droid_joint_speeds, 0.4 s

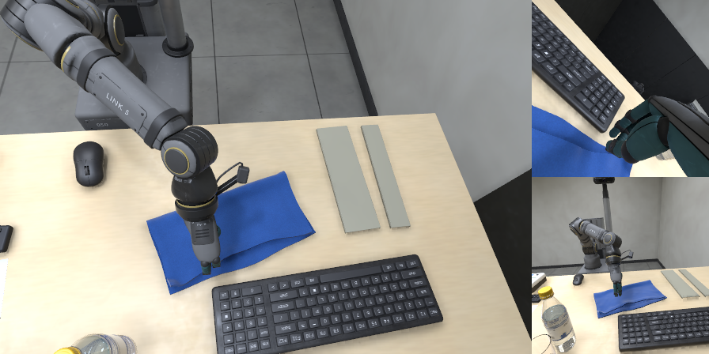R joints 4 42 50 77 -64 53 61, 578 237 936, 0 1 -100, 100 0 0, 4, tips 13 31 104, 17 48 105, 3 47 105. Torso joints 470. Camera 722 272 1537, -43 12 -89, 12 99 7

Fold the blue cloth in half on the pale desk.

[0.05, 0.00, -0.22, 0.05, -0.05, 0.05, 0.39, 0.95, 0.000, 0.000, 0.000, 0.000, 0.000, 0.000, 0.000, 0.000, 0.000, 0.000]
